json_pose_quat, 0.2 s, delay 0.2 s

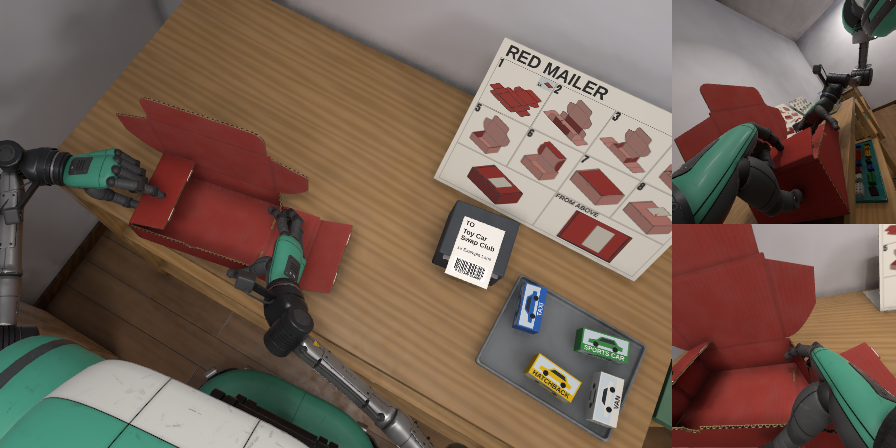R 408 171 49, 11 76 -64, 99 -14 0, 96, tips 16 -21 117, 27 113 119, 3 127 113, -13 117 116, -28 111 98. L 387 375 81, 16 -68 -71, -31 65 -69, 38, tips 15 -12 125, 15 -88 125, 6 -43 74, -10 -40 66, -22 -39 59. Base. Camera 200 -77 960, 31 13 -94, 43 -90 2
{"right": {"position": [0.408, 0.171, 0.049], "rotation": [0.279, -0.682, -0.594, -0.323], "gripper": 0.096, "thumb": [0.016, -0.021, 0.117], "index": [0.027, 0.113, 0.119], "middle": [0.003, 0.127, 0.113], "ring": [-0.013, 0.117, 0.116], "little": [-0.028, 0.111, 0.098]}, "left": {"position": [0.387, 0.375, 0.081], "rotation": [0.015, -0.176, 0.908, -0.379], "gripper": 0.038, "thumb": [0.015, -0.012, 0.125], "index": [0.015, -0.088, 0.125], "middle": [0.006, -0.043, 0.074], "ring": [-0.010, -0.040, 0.066], "little": [-0.022, -0.039, 0.059]}, "base": [0.000, 0.000, 0.000]}

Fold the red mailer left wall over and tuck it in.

{"right": {"position": [0.408, 0.171, 0.039], "rotation": [0.290, -0.686, -0.588, -0.316], "index": [0.022, 0.115, 0.118], "middle": [0.004, 0.118, 0.118], "ring": [-0.012, 0.116, 0.116]}, "left": {"position": [0.394, 0.366, 0.052], "rotation": [0.040, -0.107, 0.928, -0.355], "gripper": 0.026, "thumb": [0.015, -0.018, 0.124], "index": [0.016, -0.081, 0.125], "ring": [-0.010, -0.041, 0.066], "little": [-0.021, -0.039, 0.059]}, "base": [0.000, 0.000, 0.001]}
